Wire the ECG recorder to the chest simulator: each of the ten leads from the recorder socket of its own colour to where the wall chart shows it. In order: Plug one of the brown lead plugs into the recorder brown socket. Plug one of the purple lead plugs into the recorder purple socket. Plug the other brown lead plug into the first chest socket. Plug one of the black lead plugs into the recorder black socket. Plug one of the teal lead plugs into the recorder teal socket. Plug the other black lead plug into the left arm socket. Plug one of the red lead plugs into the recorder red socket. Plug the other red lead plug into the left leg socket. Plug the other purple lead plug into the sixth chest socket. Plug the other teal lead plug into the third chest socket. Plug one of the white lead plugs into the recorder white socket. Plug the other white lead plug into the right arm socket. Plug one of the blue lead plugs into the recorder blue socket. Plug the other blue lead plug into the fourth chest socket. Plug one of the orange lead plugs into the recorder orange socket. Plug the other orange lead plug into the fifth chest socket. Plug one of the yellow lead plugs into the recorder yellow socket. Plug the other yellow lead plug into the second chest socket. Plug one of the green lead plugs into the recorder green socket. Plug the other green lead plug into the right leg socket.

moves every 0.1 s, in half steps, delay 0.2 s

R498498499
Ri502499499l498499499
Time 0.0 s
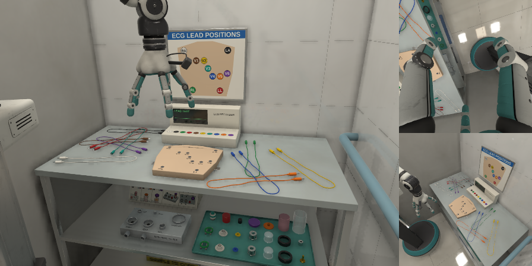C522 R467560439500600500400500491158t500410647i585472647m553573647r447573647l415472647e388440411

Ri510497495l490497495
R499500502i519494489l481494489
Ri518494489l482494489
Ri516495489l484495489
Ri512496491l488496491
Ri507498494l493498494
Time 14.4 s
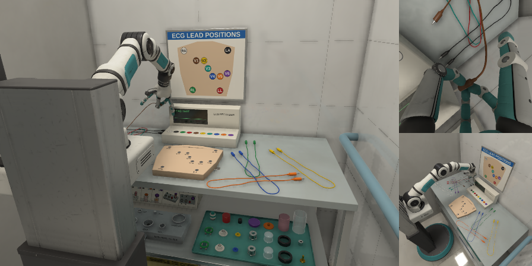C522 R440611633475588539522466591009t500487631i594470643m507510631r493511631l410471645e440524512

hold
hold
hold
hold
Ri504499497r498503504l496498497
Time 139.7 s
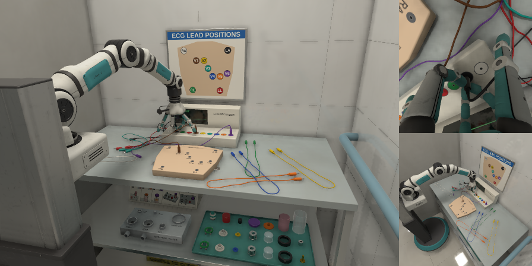C522 R463635601499600500525500597015t500490631i590471646m508513632r487517641l390464630e424530517

R497470500t500499499r499502499l499500499
R498480499t500496500i506498496m502503500r499502498l497499498
Rt500495501i510497493r500501495l498500500
Ri515495490m502501500r501498494l496499498
Ri511496492r502497495l500500501
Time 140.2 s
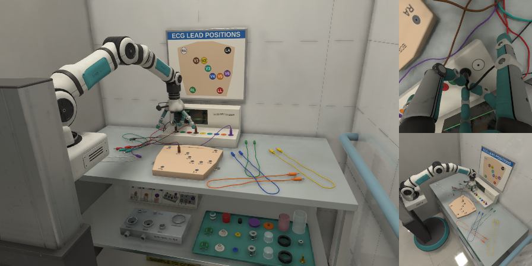C522 R463631601500600501525500597021t500486631i594470644m509515632r486519640l392465631e423527516

Rt500501501i513496490m500498500r505493496l497499498
Rt500504501m498496501
Rr504494499
Rt500505500m497496500r503495499
Rt500505500m497496500r503496500
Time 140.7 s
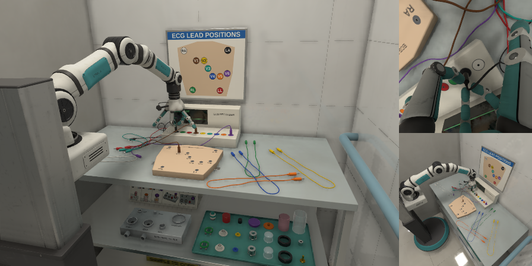C522 R463631601499600500525500597015t500486633i611464631m510514633r491512633l387463629e423527516

Rt500505500m497496500r503496500
Rt500505500m497496500r503496500
Rt500505500m496495500r504495501
Rt500503498m498497498r502498498l501500501
Rt500509493i497501503m494492493r506493493l504501504
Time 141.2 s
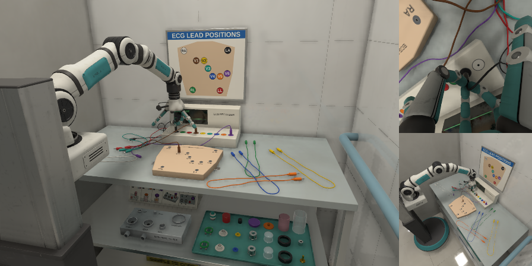C522 R463631601499600500525500597003t500492633i613464630m507509634r494507634l387463629e423527516

Rt500515487i494502505m491488488r509488487l506502505
R501504498t500516486m490487487r510487487l506502506
R501508498i494502505l506502505
R500514497i494502505l506502505
R498520499i494502505l506502505
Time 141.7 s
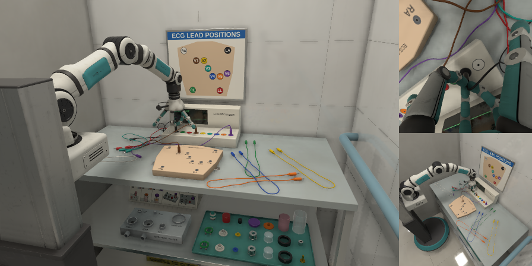C522 R463631601500600501525500597002t500493633i607466634m506508634r494507634l393465634e423528516

R500526497i494502504l506502504
R500528497i495501503
R500526497
R498530499i495501503l504501503
Ri495502503l505502503
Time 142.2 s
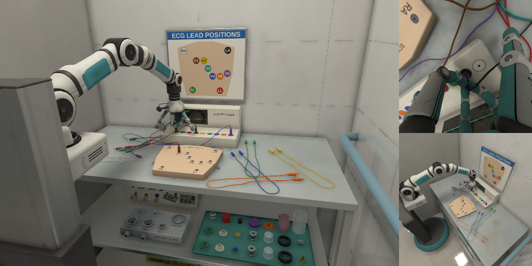C522 R463632601500600501525499597002t500493633i599468640m506509634r494507634l401468640e423529517

hold
R498522496i497501502l500500499
R498514496i497501501l501500500
R498508496l503501501
R498502496
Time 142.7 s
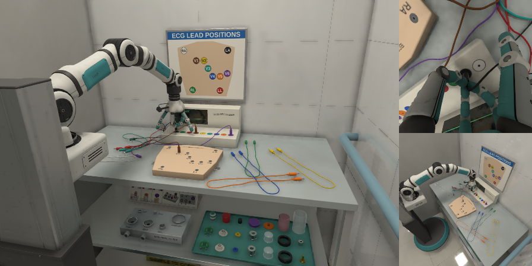C522 R463632601500600501525499597002t500492633i594470643m506508634r494507634l405469643e423529517

Ri497501501l505502502
R498502499
hold
hold
R500498497
hold
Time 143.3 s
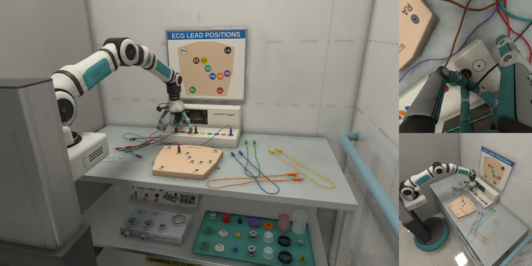C522 R463632601500600500525500597002t500493633i589471645m506508634r494507634l411471645e423528516

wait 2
Rt500514487i501499500m491488488r509488488l499499500
Rt500503493i509497495m497497494r502498494l492497496
Rt500488498i513496492m507510500r493511501l485495492
Rt500484500i517495489m509513500r491513500l482494489
Rt500482502i514496490m509513500r489516500l483495487
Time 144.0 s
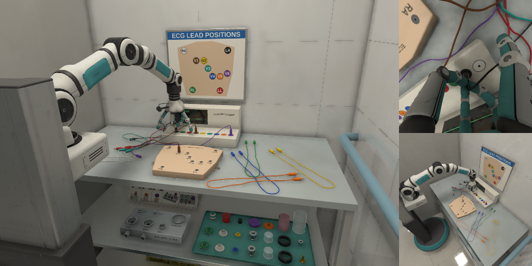C522 R463632601499600500525500597004t500491631i595469642m507509632r494507632l404469642e423528516

Rt500487501i510497493m506509499r493510499
Rt500494500i507498495m503504499l494498494
Ri505498496l496499496
Rl498499498
hold
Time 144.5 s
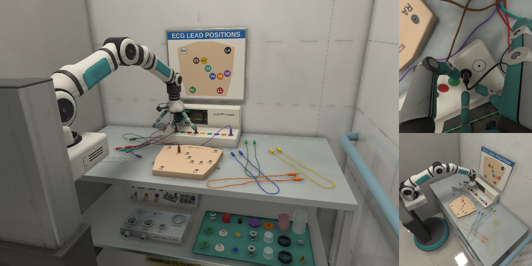C522 R463632601499600500525500597040t500472633i613464629m516522632r483523632l391465632e423528516

R500492497
R498478499l496499496
R497454497
R495422496
R477406490500514500500
R433420480500542500500
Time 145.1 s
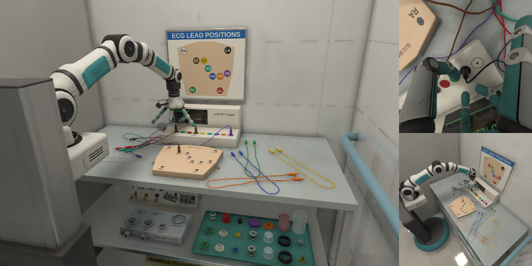C522 R463623601500600501525499597040t500472633i613463629m516522632r483523632l390465632e422523514

R394448473500566500500
R373472470498578499500
R370486470499582502500
R373492470499582502500
R374492468499582502500
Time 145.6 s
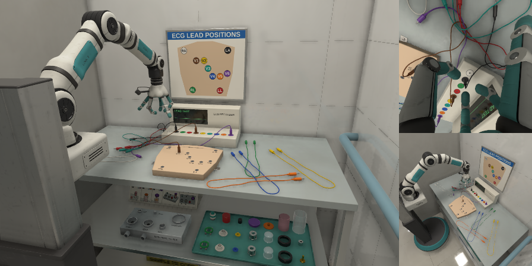C522 R436610594501600501574499568040t500472633i613463629m516522632r483523632l390465632e408503506

R371492469499582502500
R373490470502582501500
R376492467502582501500
R380492465499580502500
R381492466499580502500
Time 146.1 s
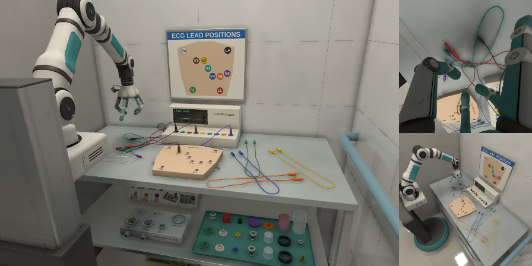C522 R402609586501600501600499498040t500472633i613463629m516522632r483523632l390465632e393493499

R380490468502580501500
R379490469502578501500
R386490470499574502500
R407494476499560502500
R436496482500542503500
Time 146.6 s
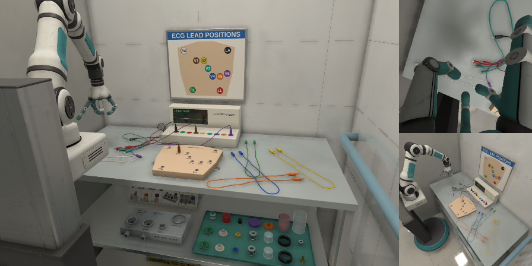C522 R369607578501600500574499433040t500472633i613463629m516522632r483523632l390465632e380488493

R469496490500522503500
hold
hold
R501498498500500500500
R501498498
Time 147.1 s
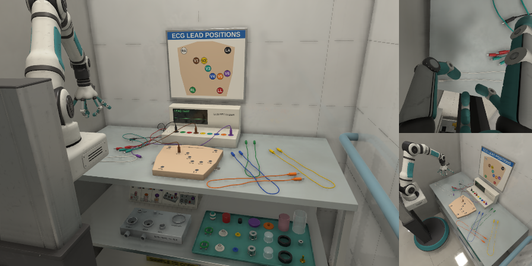C522 R361606576500600500559500419040t500472633i613463629m516522632r483523632l390465632e377488492

hold
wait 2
R503496497
hold
hold
R503498497
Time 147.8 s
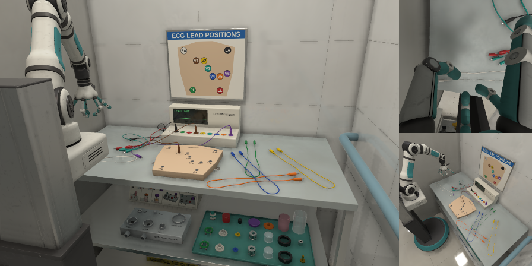C522 R361606576500600500559500419040t500472633i613463629m516522632r483523632l390465632e377488492

B500496500
B500484500
B500469500
B500455500
B500446500
B500442501
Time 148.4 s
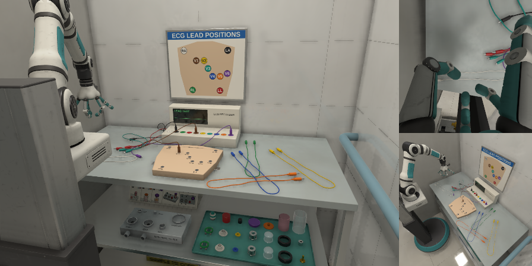C522 R369606574501600500559499419040t500472633i613463629m516522632r483523632l390465632e389488489

B500443501
B499449500
B499460500
B500474500
B500488500
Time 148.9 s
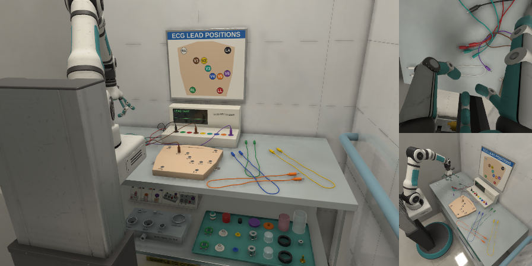C522 R398606567500600500559500419040t500472633i613463629m516522632r483523632l390465632e416488482

hold
hold
hold
hold
hold
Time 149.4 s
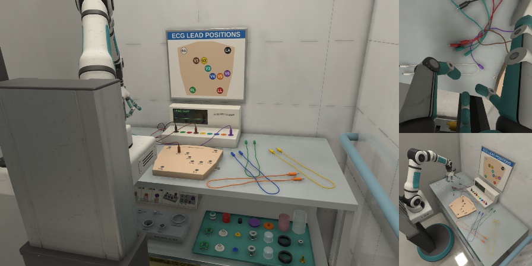C522 R402606566501600500559499419040t500472633i613463629m516522632r483523632l390465632e419488482

R503530497
R500564497
R500584497
R501588498
R503592497
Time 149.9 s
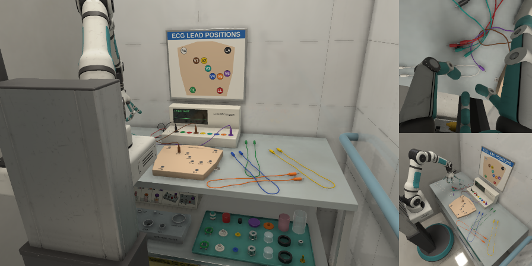C522 R402615566500600500559499419040t500472633i613463629m516522632r483523632l390465632e418492487

R501590498
R501578498
R503564497
R503536497
hold
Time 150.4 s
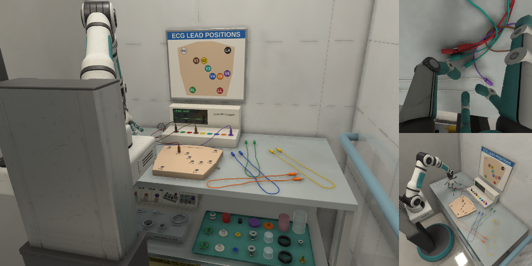C522 R402639566501600499559499419040t500472633i613463629m516522632r483523632l390465632e416503498

hold
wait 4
R500498497
hold
hold
R501498498
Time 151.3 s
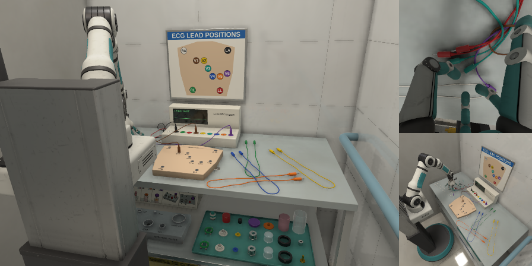C522 R402642566500600500559500419040t500472633i613463629m516522632r483523632l390465632e415503498

hold
R506506502502502501500t500504500m498498500r502497500
R516520509t500505500m497496500r503496500
R522530511500502500500t500505500
R518532510500502500500t500504500m497496500r503496500
R512528505t500501500m499499500r501498500
R508520497t500503498i499500501m498497498r502497498l498499498
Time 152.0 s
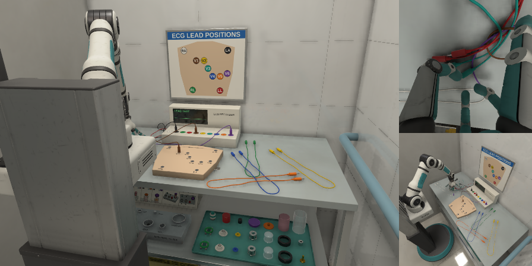C522 R405647568500600500558500418031t500477633i613463629m514519632r486520632l390465632e417508502

R505514494t500501500i500500499m500499500r501499500l497499497
R504510495t500501499i499500500m499499499r501499499
R503506497t500505497i498501502m497496498r503496498l499499499
R503502497t500499501i502500498m500501501r500501501l497499497
Rt500503499i501500499m499498499r502498499l498499498
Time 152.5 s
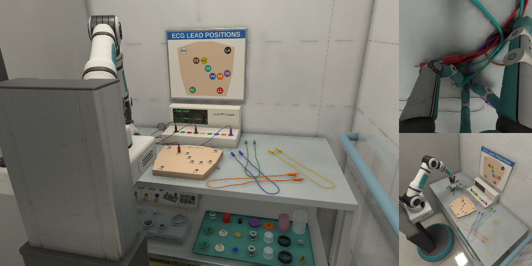C522 R406652568500600500558500418026t500480632i611464631m512517632r488517632l391465632e417510504

Rt500498502i502499498m501501502r499501502l497499497
Rt500501500i501500499m500499500r501499500l498499498
Rt500501501i502500498m499499501r501499501l497499497
Rt500504501m498497501r502496501
Rm498497501r502497501
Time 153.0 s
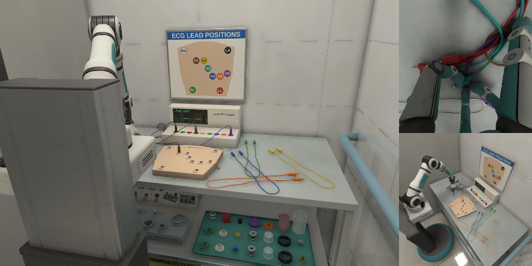C522 R406652568500600501558500418022t500481632i611463631m512516632r489516632l390464632e417510504

Rt500504500m497496500r503496500
Rt500505500m497496500r503496500
Rt500505500m497496500r503496500
Rt500499500m497496500r500500499
Rt500503498m498497498r502496497
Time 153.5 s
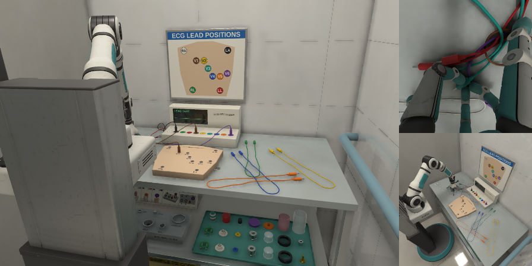C522 R406652568500600501558500418012t500487633i611464631m508511633r492512634l390464631e417510504

Rt500508494i499500501m495493494r505492494l501500500
Rt500513491i496501503m493491491r507489492l503501503
Rt500514490i493502506m493490490r507489491l506502505
Rl505502504
Rt500513490l505502504
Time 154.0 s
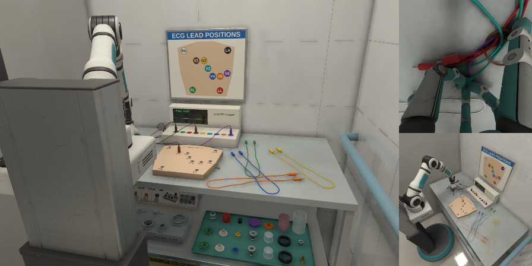C522 R406652568500600501558500418010t500487633i610464632m508511634r494511634l393465634e417510504

Ri493503506r506488490l505502504
Ri492503506l505502503
Ri492503506l503501502
hold
Rl505501503
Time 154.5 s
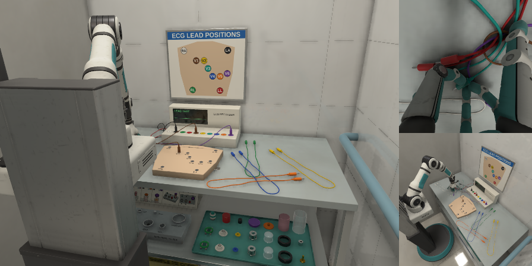C522 R406652568500600501558501418010t500488633i607465634m508511634r494512634l399467639e417510504

hold
hold
R497488495
R492474491
R478468476499494502500i494502504l504501502
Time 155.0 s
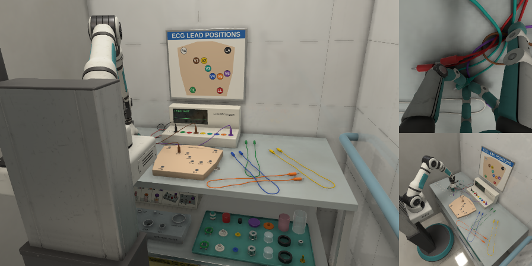C522 R406651568500600501558501418010t500488633i606465635m508511634r494512634l401468640e417509503

R463472457499488502500i494502504
R449480443500482500500i494502504l503501501
R441490436500480500500i493502504l503501501
R435496431500480500500l503502502
R434500427499478502500l504502502
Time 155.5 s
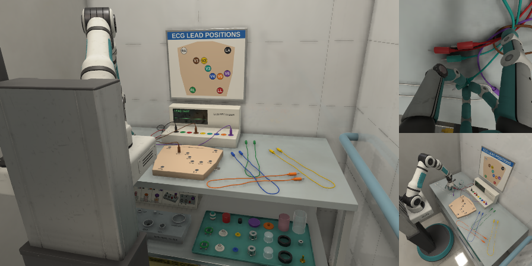C522 R397646558500600501566500424010t500488633i597468642m508511634r494512634l407469643e411502496

R432500426499478502500i497501501l503501501
R432502426500478500500
R434504427500480500500i497501501
R438506431499482502500
R452514443499488502500
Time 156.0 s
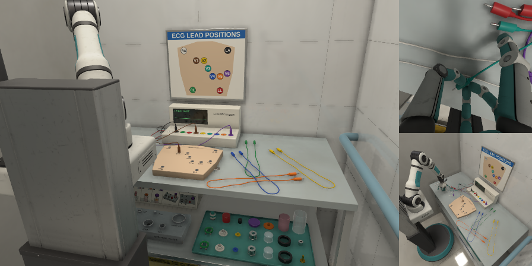C522 R379646539500600501579500439010t500488633i591470644m508511634r494512634l411471645e401498488

R466522457
R481524476
R494522489
R501512496
R504510498497498500500
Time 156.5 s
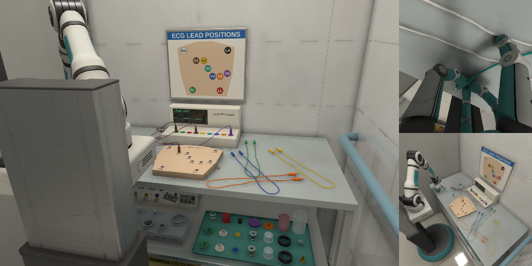C522 R368651528500600501583500445010t500488633i592471644m508511634r494512634l411471645e395499486

hold
hold
R501498498500500500500
hold
R502500501
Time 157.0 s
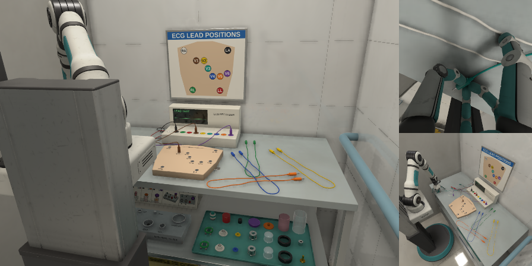C522 R368652528501600503583501445010t500488633i593470643m508511634r494512634l411471645e394499485

hold
hold
hold
R501498498500500500500
hold
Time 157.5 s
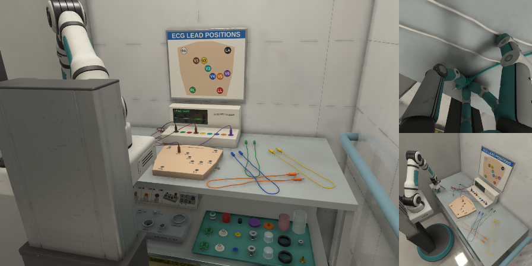C522 R368652528501600504583501445010t500488633i592470644m508511634r494512634l411471645e394499485

hold
hold
R501498498500500500500
hold
hold
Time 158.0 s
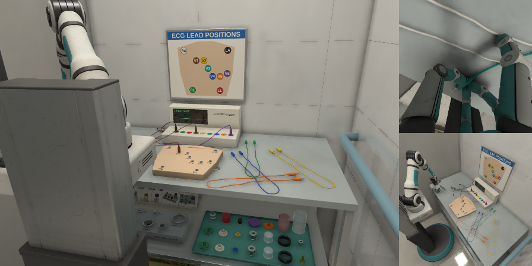C522 R368651528501600504583501445010t500488633i591470644m508511634r494512634l411471645e394499485

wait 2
Rt500510491i501500500m494491491r505490491l497499499
Rt500503496i510497495m498497495r500496495l489497494
Rt500494499i514495491m503503498r495503498l481494488
Rt500492500i516495489m504505499r494505499
Rt500491501i512496491m505506500r494506501l488496492
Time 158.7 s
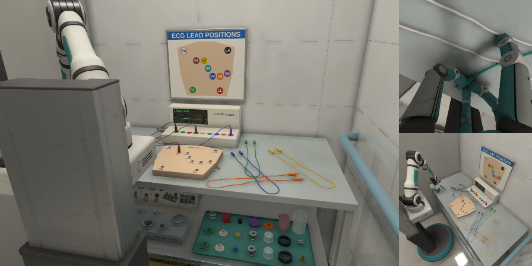C522 R368652528501600504583501445010t500487632i596469642m508511633r494512633l406469642e394499485

Rt500496501i509497493m503504501r497504501l493498494
Ri506498495l495498495
hold
R501500498497500500500l498499498
R503504500493500502500l498499498
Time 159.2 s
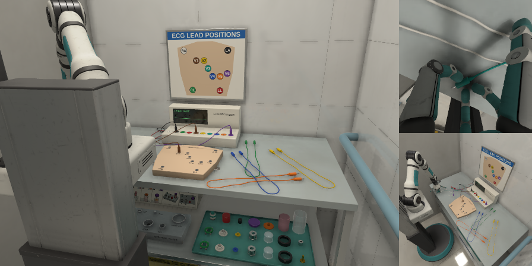C522 R368652528501600504583501445025t500479633i612464630m512517632r488517632l391465633e394499485

R503504500493498502500
Rl496499496
R501500498499500502500
hold
hold
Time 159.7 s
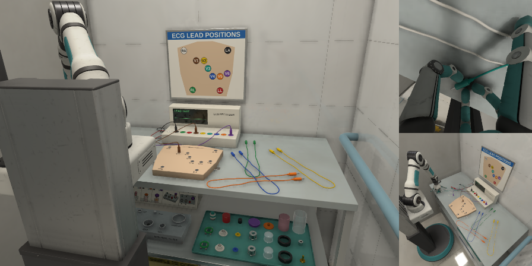C522 R368652528500600500584500445025t500479633i612463629m512517633r488517632l391464633e394500487

hold
R501498496500506500500
R500498494500512500500
R498498493500516500500
R498500493500516500500
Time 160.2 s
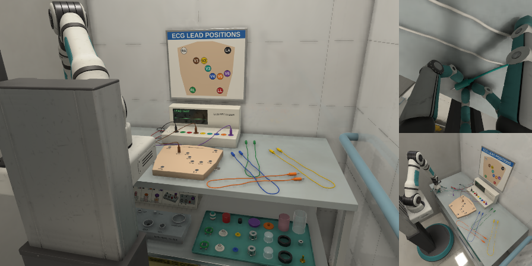C522 R368653528500600500582500443025t500479633i612463629m512517633r488517632l391465633e394500487

R500504494502510501500
R501508496502504501500
R500504497500502500500
hold
Rr500500501
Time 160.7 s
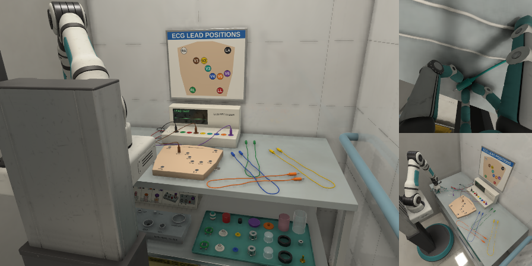C522 R368653527499600500576501435025t500480632i613463629m512516632r488517632l391465633e394500487

hold
Rt500501501m499499501r500499501
Rt500504501m497497501r502496501
hold
Rt500505500m497496500r503496500
Rt500505500m497496500r503496500
Rm497496500r503496500
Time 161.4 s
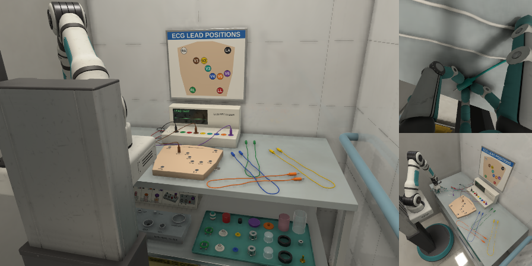C522 R368653527500600500576500435017t500484632i613463629m510514632r490513632l391465633e394501487

Rt500501500m500499500r500499500
R503504497t500505497i497501502m497496497r503496497l498499498
Rt500510493i494502505m495493494r505493494l501500500
Rt500512491i494502505m493490492r507490492l504501503
Ri494502505l505502504
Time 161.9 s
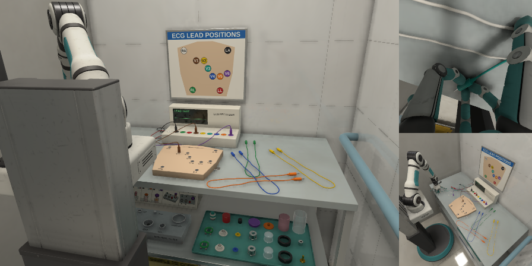C522 R368653527500600500576500435010t500487632i611464630m507511632r492511632l392465634e394501487

Ri494502505r506491493l504501503
Rl502501501
Ri494502505
R503500497
R503488497
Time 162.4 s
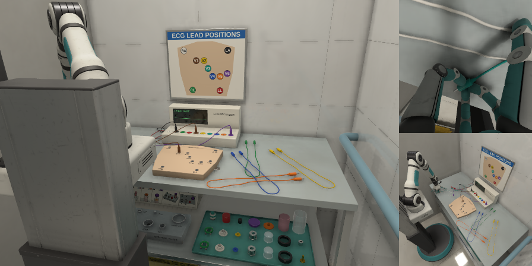C522 R368654527500600501576501435009t500488632i610464632m507511632r493510632l403468642e393500487

R501468498
R501438498i494502505l496499498
R500410497i494502504
R501388498i494502504
R507378504500496500500i494502504
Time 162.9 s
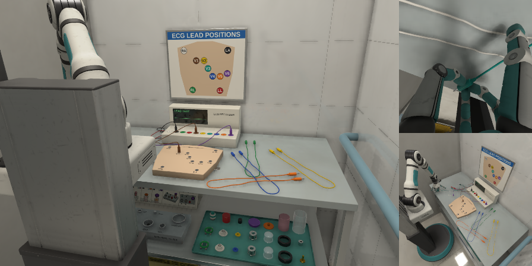C522 R368642527500600500576500435009t500488632i603467638m507511632r493510632l402468641e398493480

R521382521500486497500i493502504l501500500
R533396541499474492500
R543428566501460490500i493502504l502501501
R552458584502450489500i494502503l504501502
R559480591503446487500l505502503
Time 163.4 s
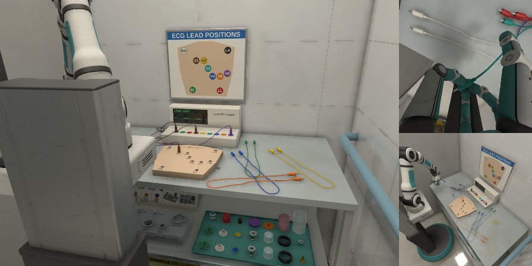C522 R374614536503600501587498450009t500488632i594469643m507511632r493510632l402468641e408483469

R561490589506446487500
R561494589508446488500l504501502
R559494591509446489500
R561498592511446491500
R559500591511446491500l502501501
